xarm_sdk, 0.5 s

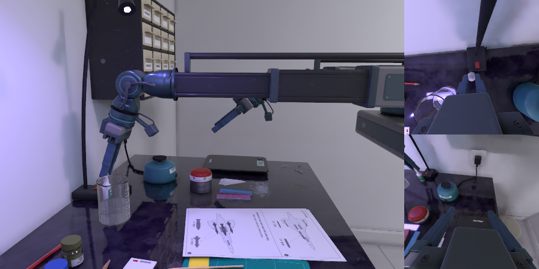R 654 -94 151, 77 0 -64, 0 -100 0, 80. L 908 210 81, 35 -2 -94, -1 -100 2, 15. Camera 559 912 339, 14 -97 -21, -99 -15 1
right.set_servo_cartesian([654.4, -93.7, 151.4, -179.7, -49.9, -0.2])
right.set_gripper_position(850)
left.set_servo_cartesian([908.3, 210.3, 80.8, 179.0, -20.3, 0.0])
left.set_gripper_position(165)

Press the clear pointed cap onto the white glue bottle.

right.set_servo_cartesian([654.1, -93.7, 146.0, -179.7, -50.1, -0.2])
left.set_servo_cartesian([908.9, 211.1, 74.2, 179.0, -20.3, 0.0])
left.set_gripper_position(102)
